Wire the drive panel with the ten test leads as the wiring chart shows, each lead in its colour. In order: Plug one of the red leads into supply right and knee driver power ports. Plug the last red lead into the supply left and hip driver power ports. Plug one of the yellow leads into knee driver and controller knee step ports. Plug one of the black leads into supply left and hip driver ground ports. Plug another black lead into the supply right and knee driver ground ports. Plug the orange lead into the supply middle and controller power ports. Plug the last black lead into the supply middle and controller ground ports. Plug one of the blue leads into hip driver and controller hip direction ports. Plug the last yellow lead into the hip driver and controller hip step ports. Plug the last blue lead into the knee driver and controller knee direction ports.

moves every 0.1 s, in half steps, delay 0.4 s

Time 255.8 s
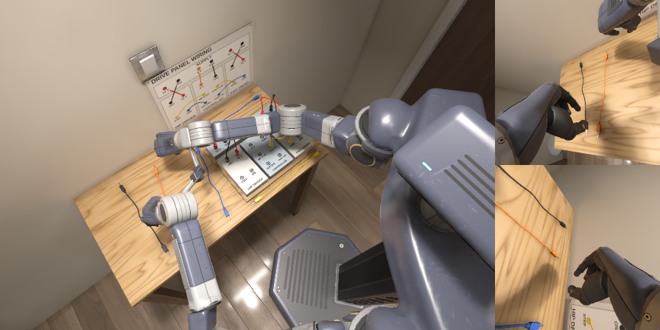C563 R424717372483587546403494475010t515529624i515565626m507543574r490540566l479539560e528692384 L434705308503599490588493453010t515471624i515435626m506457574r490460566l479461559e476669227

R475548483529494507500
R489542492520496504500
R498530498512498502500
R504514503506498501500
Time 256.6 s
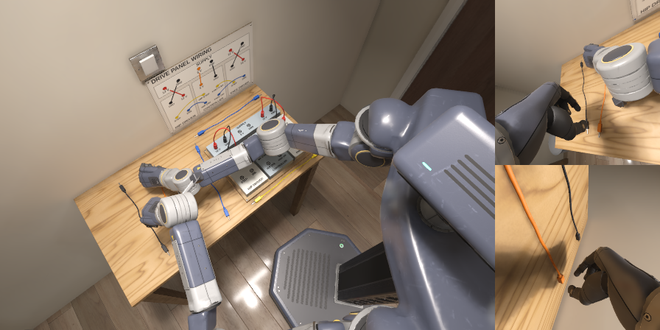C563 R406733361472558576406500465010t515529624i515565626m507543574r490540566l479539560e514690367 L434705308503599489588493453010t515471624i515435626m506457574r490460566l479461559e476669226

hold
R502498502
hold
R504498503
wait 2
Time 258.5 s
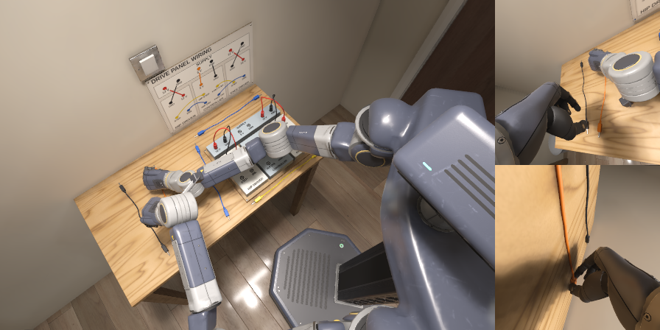C563 R406740362468557576408500461002t515534625i516559626m507543574r490540566l479539560e515693366 L434705308503599489588493453010t515471624i515435626m506457574r490460566l479461559e476669226

R504498501t502517494i504480492m500500497r500500497l501500497
R504492501498502500500m500500497r500500497
R508482501494502499500m500500497l501501498e496490509
R512478502489504496500m500500497r499500497l500500498
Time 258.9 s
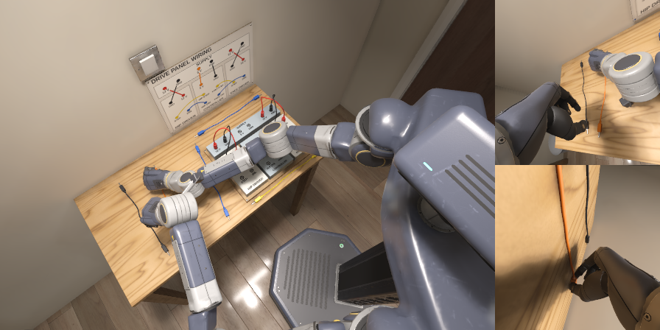C563 R406740362468557575408500461000t515536624i516558626m507543573r490540565l479539558e515693366 L434705308503599489588493453010t515471624i515435626m506457574r490460566l479461559e476669226

R517472507483508493500t504514495i498484493m500500497l500500498
R523474508475510490500t505509498i496490496m500500497r500501497l500500498
R529476509471512491500t506508498i497491497m500500497l500501498
R529478509469514490500i499492497r500501498
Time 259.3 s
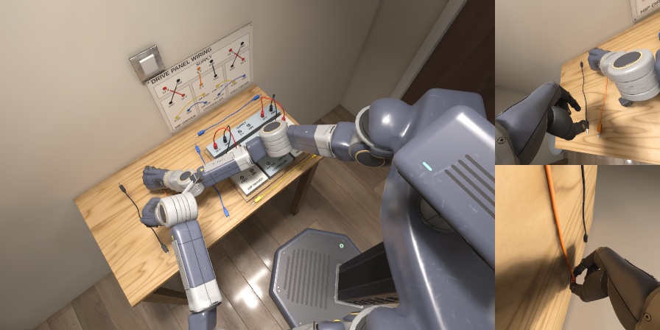C563 R406739362469559575408499462000t514536624i521556626m507543569r491540561l479539555e516692368 L434705308503599489588493453010t515471624i515435626m506457574r490460566l479461559e476669226

R529480509469514490500m500501498r499501499l500501499
R529480509469514490500r499501499l500501499
R530482505469512492500
R530482505468512494500
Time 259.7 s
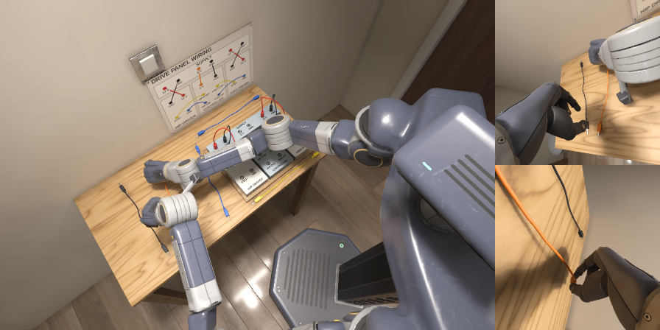C563 R411734363478573565405499469001t515534625i516556626m507544566r490541558l479540553e518691372 L434705308503599489588493453010t515471624i515435626m506457574r490460566l479461559e476669226

R531486508467514494500t500509497r500501500
R531488508467514494500
R530490505468514494500
R530492505468514494500e518506511
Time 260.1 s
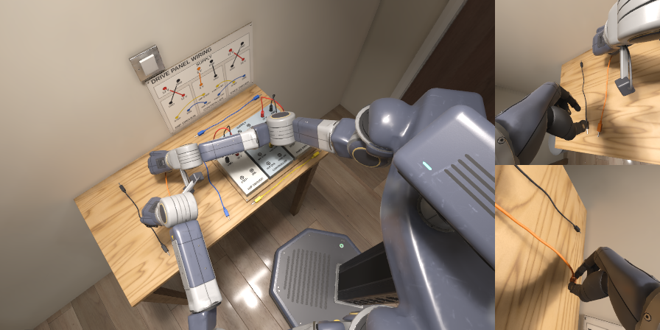C563 R417731365489587548402499478001t517534625i516557626m507545564r490542557l478541552e521692376 L434705308503599489588493453010t515471624i515435626m506457574r490460566l479461559e476669226

R532494504468512496500e522508512
R532494504468512498500 L502502500498500502500
R532494504468514498500 L502512500491496505500
R532494502468514498500 L504524501484494507500
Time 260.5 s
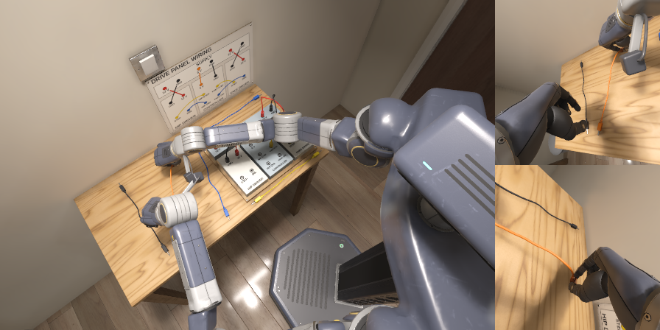C563 R423729365496596528401499488001t517535624i516557626m507545564r490542557l478541551e525694378 L434705308503599489588493453010t515471624i515435626m506457574r490460566l479461559e476669226

R532496502467512500500 L506534503477492512500
R532498502467512502500 L505542505473490515500
R533500500467514502500 L503546505471488515500
R533504500467514502500t499509498 L503546505471488515500
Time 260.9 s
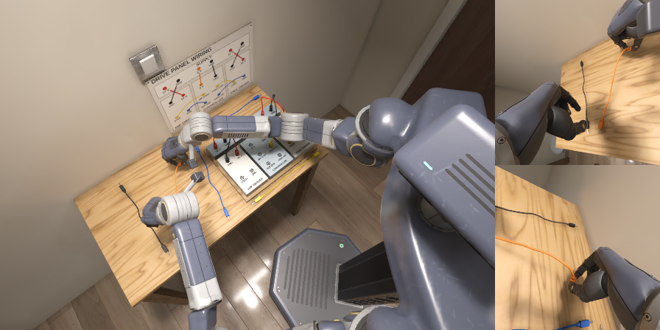C563 R431728365500600501400500499001t517535624i516557626m507545564r490542557l478541551e531697380 L434706308501599486589492455010t515471624i515435626m506457574r490460566l479461559e476669228

R531508497469512503500 L503546505471488517500
R531510495469512505500 L504548503471488517500e511502565
R531512495469512505500 L504546503471490515500
R529510495471512505500 L504540503473490514500
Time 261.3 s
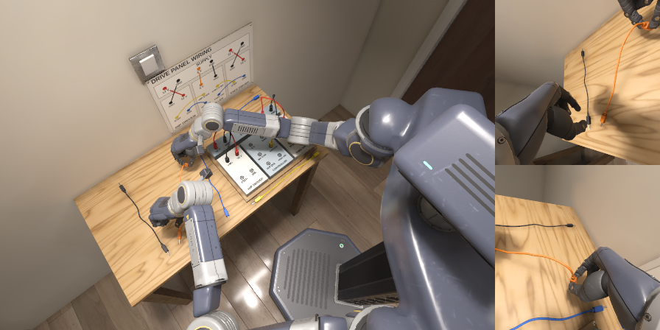C563 R437727365497597476400499509001t516535624i516557626m507545564r490542557l478541551e539703379 L434715308494594467593493463010t515471624i515435626m506457574r490460566l479461559e476669237

R523508494479508504500 L504530501480492511500
R515504495487506502500 L502520498488496508500
R507502497494502501500 L500508498495498503500
R503500496498500500500
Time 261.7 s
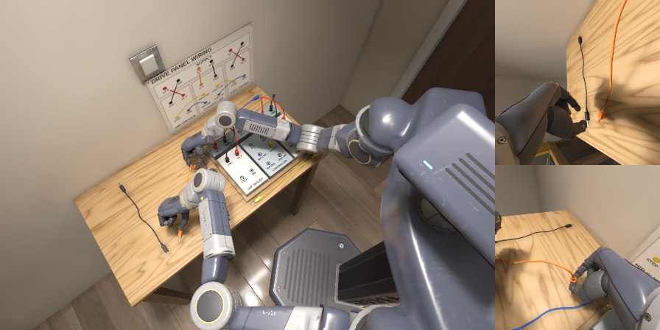C563 R443729364492590456402500518001t515535625i516557626m507545564r490542557l478541551e548711375 L434724308487585449596497471010t515471624i515435626m506457574r490460566l479461559e478670251

L502500498500500500500
hold
hold
hold
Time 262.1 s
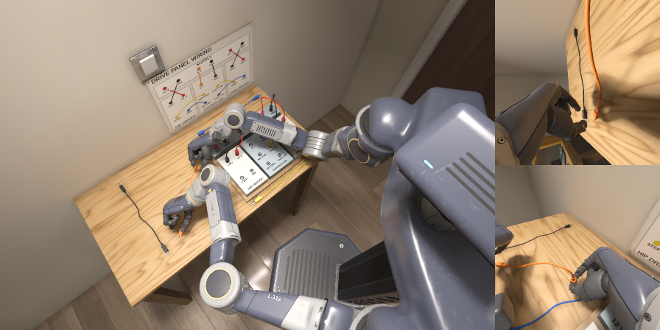C563 R447731363487582444403500524001t515535625i516557626m507545564r490542557l478541551e552714371 L434730309485576437597500477010t515471624i515435626m506457574r490460566l479461559e481672259

hold
R501500496
hold
hold
R503498496t502509497
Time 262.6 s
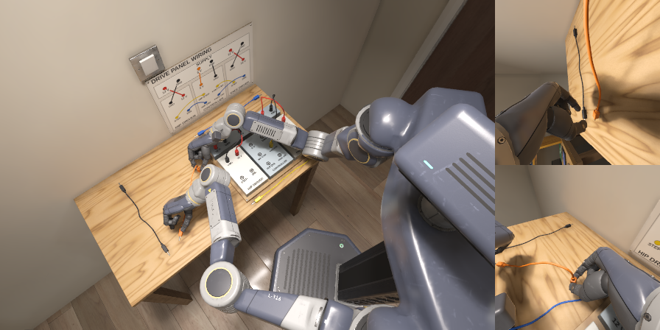C563 R447731363487582444403501523001t515535625i516557626m507545564r490542557l478541551e552714372 L434730309485576437597500477010t515471624i515435626m506457574r490460566l479461559e481672259

hold
L502502498
L502508498502498500500
L504520501
L504530501502496500500
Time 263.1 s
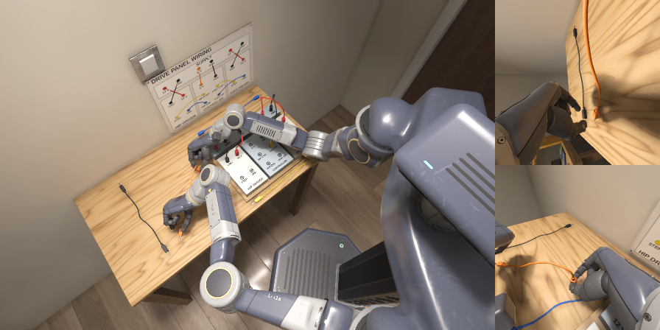C563 R447731362487582444403501523001t515535625i516557626m507545564r490542557l478541551e552714371 L434730309485576437597500477010t515471624i515435626m506457574r490460566l479461559e481672259

L504532501502496500500
L504528501
L503520496t500495500i501505500
L501510496
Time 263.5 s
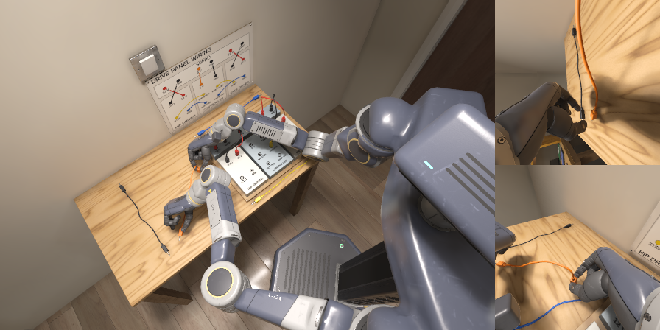C563 R447731362487582444403501523001t515535624i516557626m507545564r490542557l478541551e552714371 L434732309486577437597500478010t515471624i515435626m506457574r490460566l479461559e482673259

L500504498i501506500
Lt500496500i500506500
Lt500496500i500505500
Lt500499500i500502500
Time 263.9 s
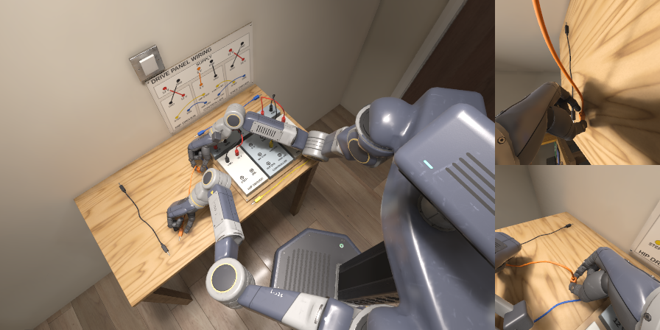C563 R447731362487582444403501523001t515535624i516557626m507545564r490542557l478541551e552714371 L435739309487577438598500479009t515470624i515436626m506457574r490460566l479461559e484676261

Lt500493498i501507497m500500499r500500499l500500499
L502496498t501487495i502513494m500500497r500500497l500500497
R502490500e500496510 L504486501502498500500t502483493i503517493l501500497
R506480503 L509472506504498499500m500500497r500500497
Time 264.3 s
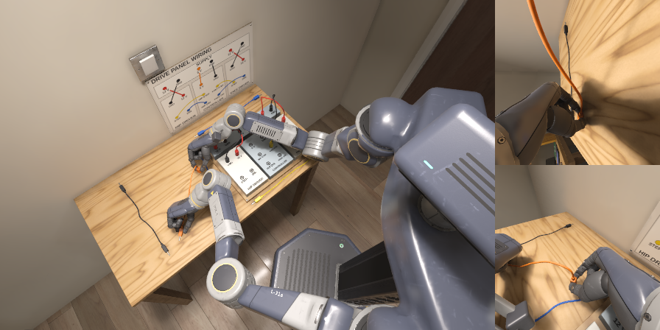C563 R447731362487582444403501523001t515535624i516557626m507545564r490542557l478541551e552714371 L435739309487577438598500479002t515466625i516442626m506457574r490460566l479461559e484677261

R513466508500498500500 L519456518511500498500t502483494m500500497r500500497l501499498e489476496
R521450518 L531440532518498499500m500500497l501500498
R528440527500496502500 L539430544523496498500m500500497r500500497l500500498
R529436530500494502500 L545428553527496497500m500500497r500500497l500500498
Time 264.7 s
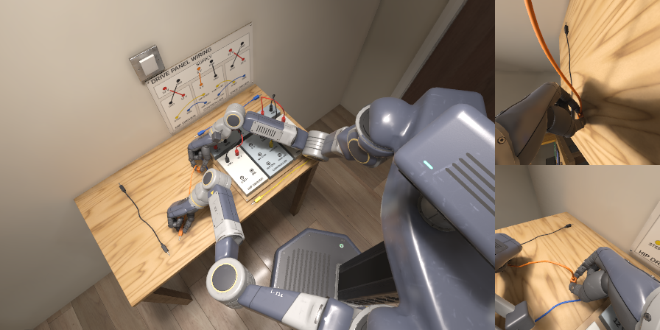C563 R447731362487582444403501523001t515535624i516557626m507545564r490542557l478541551e552714372 L435739309487577438598500479000t515465624i516443625m506457573r490460564l478461558e484676261

R531434532500494500500 L549426557529496495500
R531434530 L549426555529496495500m500500497r500499497l500499498
R531432530500496500500 L549428554527498497500e501472518
R531432530500494500500 L549428555527498497500m500500497l500499498
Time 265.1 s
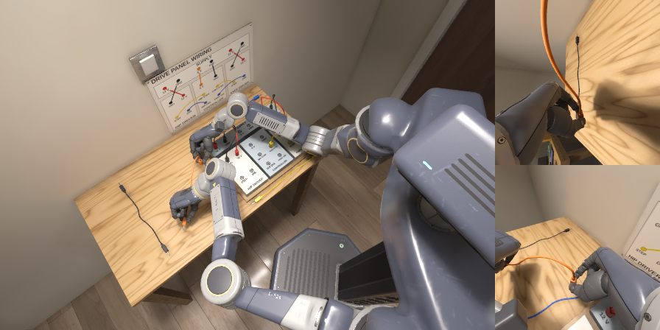C563 R451721366488582444402500522001t515535624i516557626m507545564r490543557l478541551e552712376 L441727317489585448598502481000t515464624i516443625m506456569r490460561l479460555e482671261

R533434532500494500500e499464538 L549428555529496495500
R533436532500494500500 L549428555529496495500m500499498r499499499l500499499
R534444535 L551438558529496497500
R538458537498496500500 L556454561529496497500
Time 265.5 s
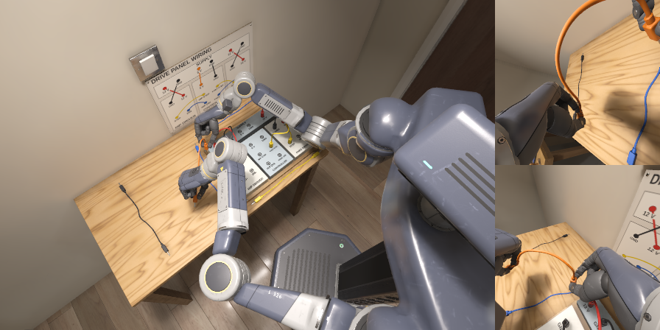C563 R457706374489582444402500519001t515535624i516557626m507545564r490543557l478541551e552707382 L451711331492594467599503484000t515464624i516443625m506456565r490459557l479460552e481666264

R543474544498494500500 L559468565529496497500r500498499
R546488549500494500500 L562484572529498497500e527500543
R547498553500496500500 L566494577529498497500e531502544
R549500554500496500500 L568496577529496497500e535506543
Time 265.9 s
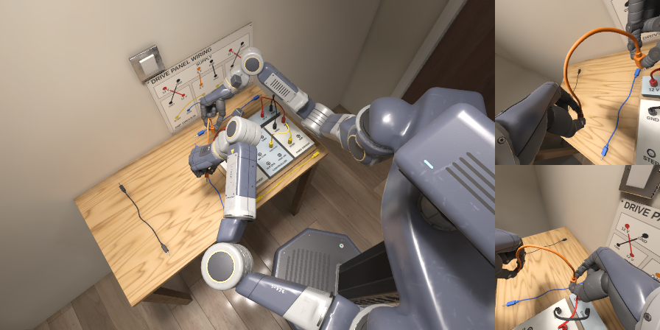C563 R464694381491582444401500515001t515535624i516557626m507545564r490543557l478541551e552701389 L461698343495599486599503487000t515464624i516443625m506456563r490459557l478459551e483662270

R550502552500494500500 L566500573529496497500e535506541
R546508547 L563504570529498497500
R536524535502496500500 L554518560529498497500
R521548520502494500500 L541544544531496495500
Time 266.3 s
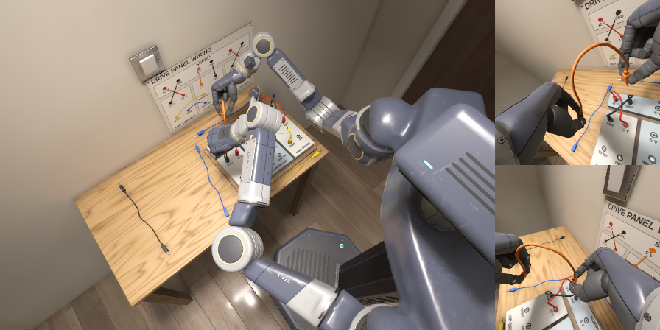C563 R474690393493582443401500511001t515535624i516557626m507545564r490543557l478541551e556698393 L476692362498599510599503490000t515464624i516443625m506455563r490457556l478458551e489662279

R508572501500494500500 L526570527531496495500
R498590489500496500500e513532472 L514586515531496495500
R493592484500496498500 L509588508529498497500
R494580487500496500500i502490497 L509580504523498498500e503550474
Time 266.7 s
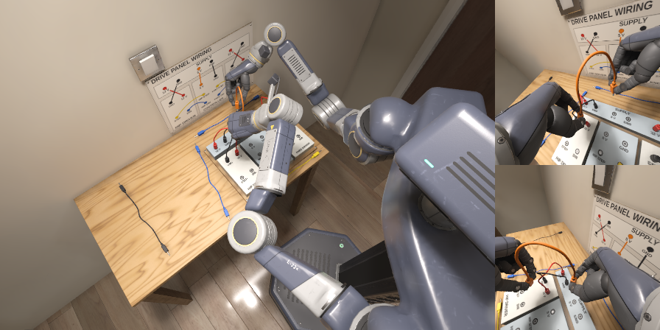C563 R484693403495582443400499508001t515535624i516557626m507545564r490543557l478541551e561698394 L489694379500595531600502494000t515464624i516443625m506455563r490457556l478458551e497664286

R497560491t501509498i502491497 L508560501514498499500
R501536496502500500500 L502534498
R501516496i501491497 L500516498
hold
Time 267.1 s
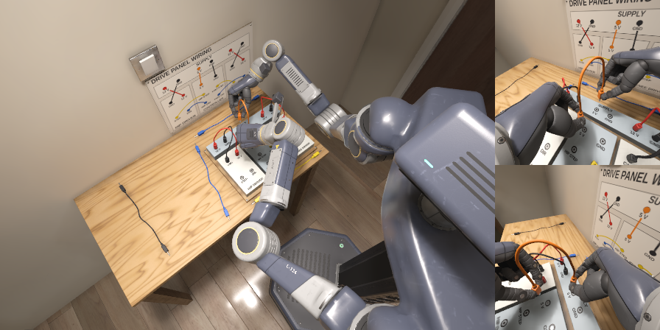C563 R484709403497582442400500505001t515535624i516557626m507545564r490543557l478541551e564704388 L493709384501587550600500497000t515464624i516443625m506455563r490457556l478458551e498678282

hold
hold
R502498498
hold
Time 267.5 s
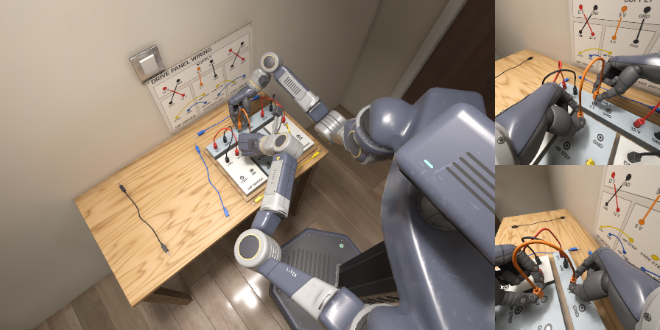C563 R484720402498582442400500503001t515534625i517557626m507545564r490543557l478541551e564707385 L494720385502582557600500498000t515464624i516443625m506455563r490457556l478458551e499683279

hold
L501496496
hold
hold
hold
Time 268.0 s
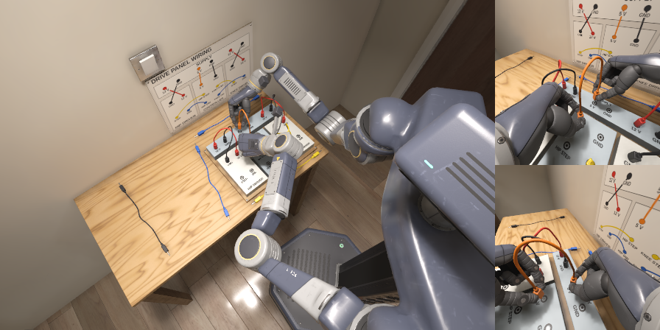C563 R484721402498582442400500503001t515534625i516557626m507545564r490543557l478541551e564708385 L494720385502582557600500497000t515464624i516443625m506455563r490457556l478458551e499683280

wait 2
R500500498502500498500 L502502498500500502500
R500502498505500497500 L502506498
R498504498507498497500 L502508498501502504500
R498506498506498499500 L502510498
R500508498504500499500 L503512496
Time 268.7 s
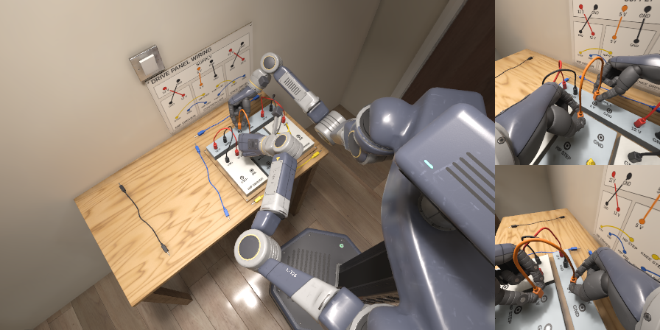C563 R484721402498582442400500503001t515534625i516557626m507545564r490543557l478541551e564708385 L494720385502582557600500497000t515464624i516443625m506455563r490457556l478458551e499683279

R500508498 L501510496
R500508498 L500508498
R503506496 L500506498
hold
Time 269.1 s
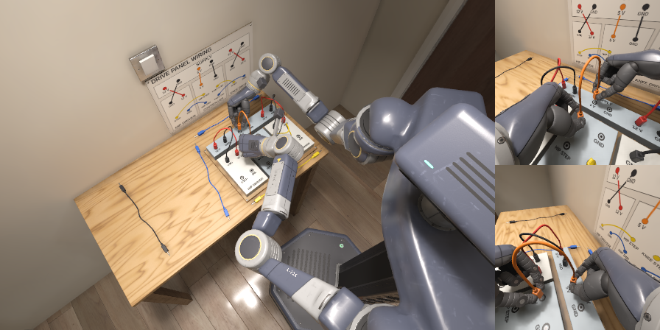C563 R483722402500584446400502502001t515534625i516557626m507545564r490543557l478541551e564707385 L494722385500582557600502497000t515464624i516443625m506455563r490457556l478458551e499684279

R502500498
R500500498 L502502498
hold
Rt501511496i502490496
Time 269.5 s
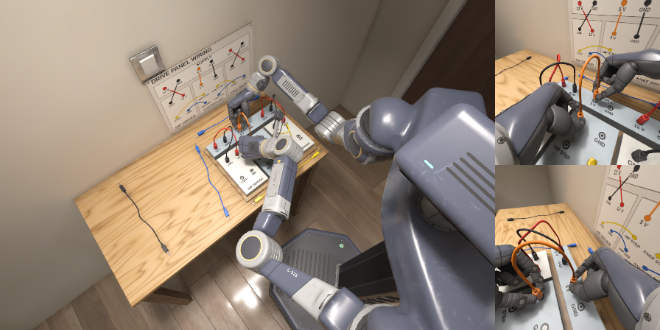C563 R483724402500584446400502503001t515534625i516557626m507545564r490543557l478541551e564708384 L494724385500582557600502497000t515464624i516443625m506455563r490457556l478458551e500685279

Rt501516495i502485495 Lt503480492i504521491r500500501
Rt503526489i505475489m500500501l500500501 Lt505467484i507532482m500500501l500500501
R502498498i505475488m499500500l500501500 L502500498t506460478i509539476
Rt503527488i505473486m500500499 Lt506460477i509539475m500499500
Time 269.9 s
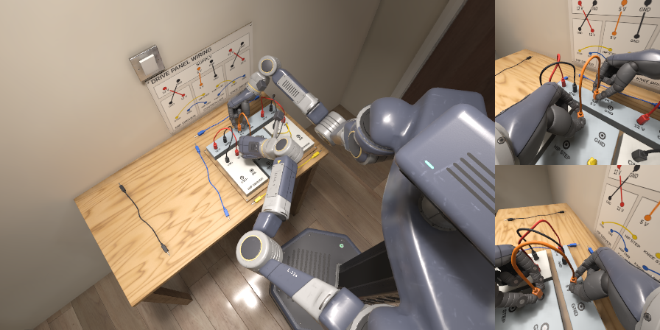C563 R483724402500584446400502503001t515534625i516557626m507545564r490543557l478541551e564708384 L494724385500582558600502497000t515464624i516443625m506455563r490457556l478458551e500685279

Rt503521492i504479491r500501499 Lm500500499r500500499l500500499
R500502498l500500499 L503504496
R501508496 L503510496t506462478i509540474
R503514496t503523491i504477490 L503518496
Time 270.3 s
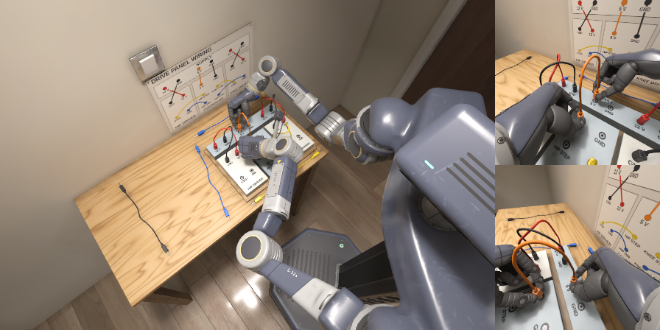C563 R483724402500584446400502503000t515536624i516556626m507545564r490543557l478542552e564708384 L494724385500582557600502497000t516464624i516444625m506455564r490457557l478458552e500685279

R505520497t503527488i505473487 L503526496
R505524497t504531485i506469483 L503528496
R505526497t505534483i506465480 L505534493
R505528497t505537480i507462476 L505536493
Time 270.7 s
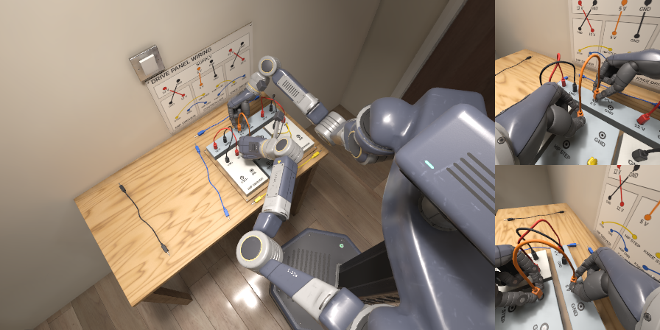C563 R483724402500584446400502503000t515536624i516556626m507545563r490543556l478542551e564708384 L494725385500582558600502497000t516463623i516443625m507455563r490457556l478458551e500685279

R503528496t506541477i509459473 L503532494e504506501
L503530496e504502503
hold
R503522496
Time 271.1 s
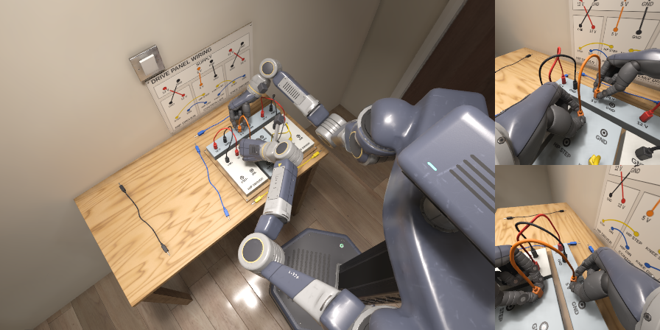C563 R484727402499584446400501503000t515537624i517557626m507545563r490543556l478542551e564709383 L494728384500581559600503497000t517462623i516442625m507455563r490457556l478458551e501687278

hold
R503520496 L501524496
R503508496 L502510498
R500496498 L502498498
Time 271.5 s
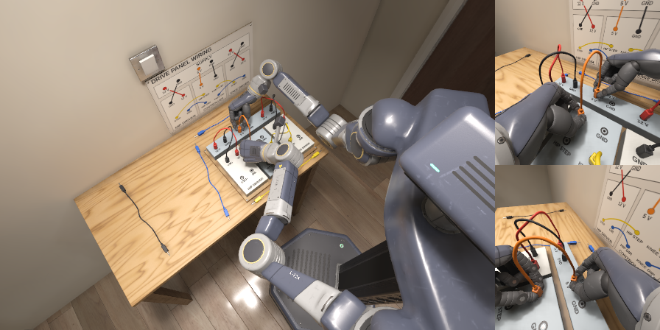C563 R484728402499584446400500503000t516538624i516557626m507545563r490543556l478542551e564709383 L494728384499581559600504496000t520460622i516441626m507455563r490457556l478458551e501687278

R500494498 L502496498
Rt504531485i507466482 L502496498t501472486i506534483
Rt501511496i502488496 Lt501490496i502512496
Rt500499500i500501500 Lt501501500i500499500
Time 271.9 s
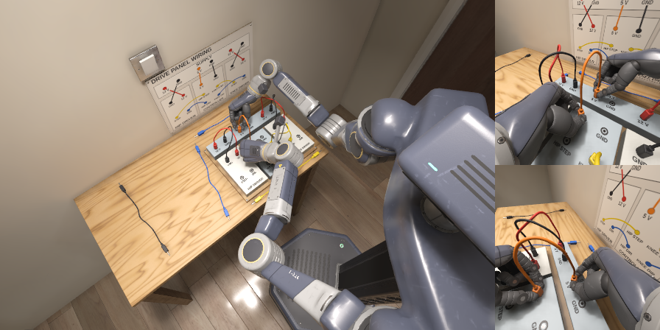C563 R484728402500584446400501503000t515538624i516558626m507545563r490543556l478542551e564709383 L494728384500581558600503496000t520461622i516441626m507455563r490457556l478458551e500687278

Rt501498500i500502500 Lt501502500i500498500
Rt501497500i500503500 Lt501503500i500497500
Rt501497500i500503500
Rt500496500i499503499m500501503r500498503l501498503 Lt500502500
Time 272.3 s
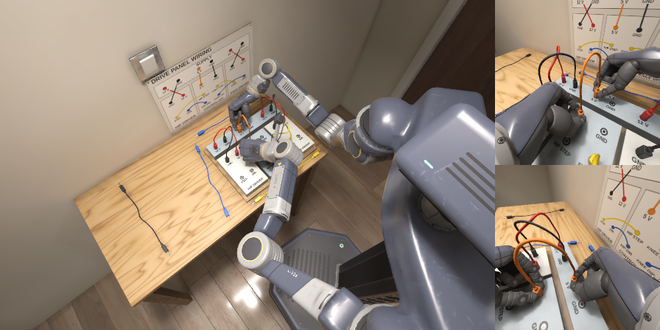C563 R484727402500584446400502503000t514537624i516558626m507545563r490543556l478542551e564709383 L494728384500582557600502497000t519462623i516440626m507455563r490457556l478458551e500687278

Ri499502499m500499504r500499503l500499503
Ri500500499m499499508r500498506l501498506
Rm499500505r500499503l500499503
Rm500500504r500500502l501498504 Lt498502500m500500502r500501502l500501501
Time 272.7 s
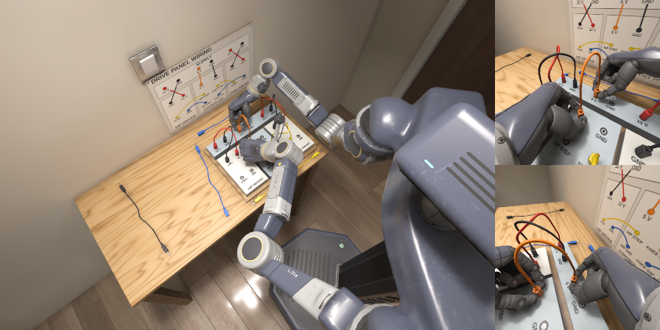C563 R484727402500584446400502503005t515534624i516562626m507545563r490543556l478542551e564709383 L494728384500582557600502497004t520465623i516437626m507455563r490457556l478458551e500687278

R502496498m500500502r500498503l501499503 L501498496t497503501m500501507r500502506l501502505
R502492502t500497500i499502500m500500502 L501494494t496505501i499498499m500500506r500501505l501501504
R502476511m500500502r500499503 L500484486m500500503r500501503l501502504
R501460518m500500502r500500502l500500501 L502470478t498503501m500502504r500502504l501501505
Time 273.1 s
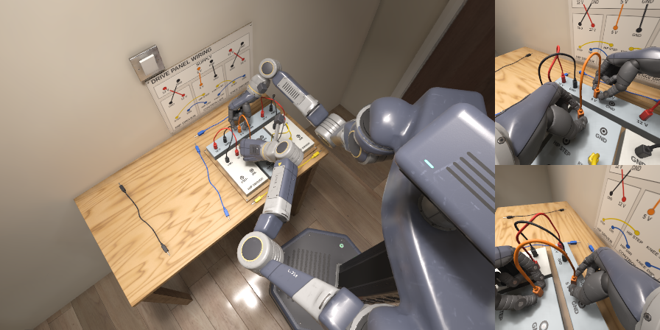C563 R484727402500584446400502503007t515531624i516563625m506544570r490541561l478540556e564709383 L494728384500582557600502497004t520465623i516437626m507455563r490457556l478458551e500687278

R500440522m500500502e494470535 L501454474m500502504e480488488
R503426519e493464537 L501440474m500500505e477480490
R504410511e490462535 L502422480m500500502r500500502e482472499
R502402498e488460532 L502410490m500499502e486464510
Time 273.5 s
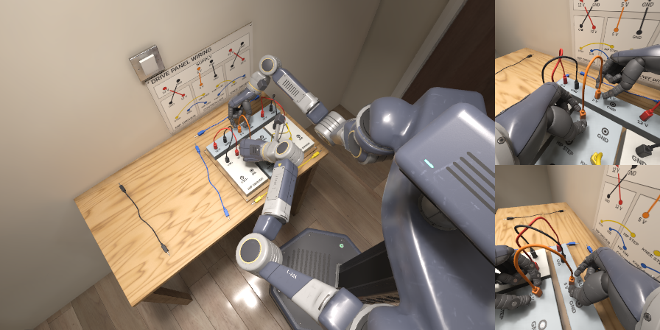C563 R484725403500584446400502503010t515529624i515565625m506544572r490539564l479539559e564708384 L494726383500582557600502497009t516470624i515436625m507456569r490459561l478460555e500687277

R508406487 L503404496r500499501e489458516
R516418478 L502406498r500499501e493458519
R523444472 L502426498e495464515
R523470472e516500501 L502448498
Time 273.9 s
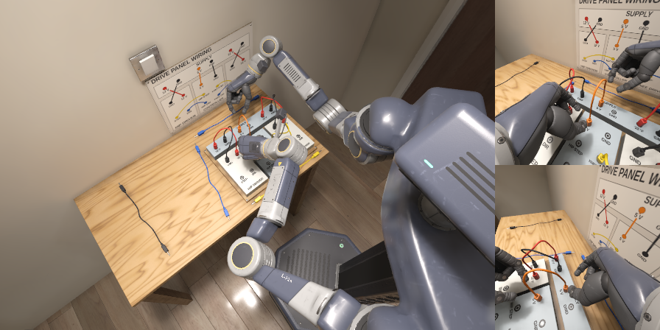C563 R484706408500584446400502503011t515529624i515565625m506544574r490540565l478539559e562700392 L494711378500582558600502497010t515471624i515435625m507457573r490461565l479461559e495683275

R516490480e514502500 L502474498
L502492498
hold
hold
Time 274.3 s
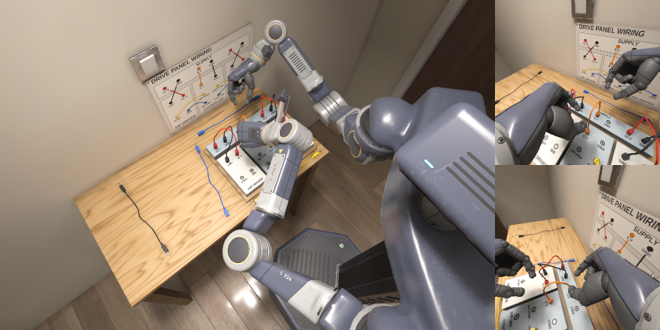C563 R487692403500585447400502503011t515529624i515565625m506544574r490540565l479539559e562695396 L494693378500582557600502497011t515471624i515435625m507457574r490460566l479461559e493674278

hold
L501498496
hold
L501500496
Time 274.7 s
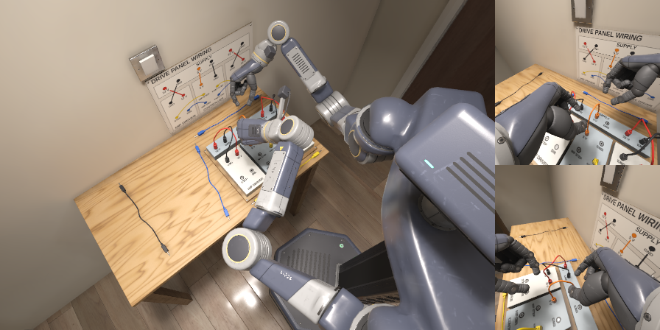C563 R488691402500584446400502503011t515529624i515565625m506544574r490540565l479539559e564696396 L495691378500582557600502497011t515471624i515435625m507457574r490460566l479461559e493673279

L501500496
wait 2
B501501500
B508505500
B521512500
B533520500
B539524500
